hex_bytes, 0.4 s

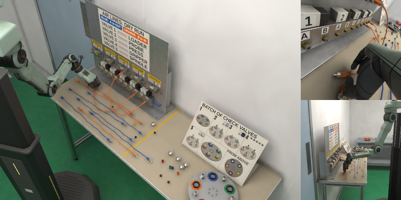R -414 1437 1622, 8 99 15, 87 0 -48, 14, tips 22 33 129, 23 80 131, 8 52 90, -13 48 80. Base. Camera 1464, 0 70 71, 100 0 0

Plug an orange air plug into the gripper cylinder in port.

8B281190B7F180D7C4E1A800800800800800800800800800800800800800800800
